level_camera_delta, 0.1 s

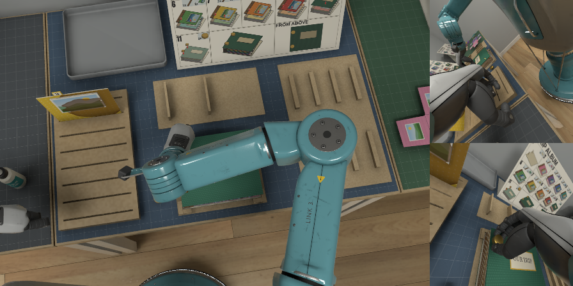R -77 923 267, -1 100 0, 25 1 97, 14, tips 14 31 124, 25 60 125, 7 60 125. L -386 885 93, 0 100 0, -99 0 -15, 23, tips 16 -20 106, 17 -73 107, 6 -44 74. Base. Camera 979, 0 95 30, 100 0 0

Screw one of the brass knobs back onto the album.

R499501499499540499486t505523492i497488496m499488495 L500501500500500500501t500500500i500500500m500500500 B500500500
